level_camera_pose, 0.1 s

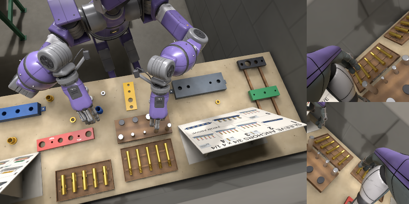R -207 671 201, 0 100 0, 41 0 -91, 96, tips 15 -12 123, 21 106 124, 4 106 125, -13 107 122. L 33 716 181, 0 100 1, -1 -1 100, 67, tips 15 -6 125, 24 -88 126, 7 -88 125, -10 -40 67. Base. Camera 920, 4 95 31, 100 -4 0
R448668300500600500541500409096t500500500i500500500m500500500r500500500 L508679295500600501499499600067t500500500i500500500m500500500r500500500 B500500500

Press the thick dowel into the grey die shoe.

L499684289500600500507500600056t500495500i500506500m500505500r500500499
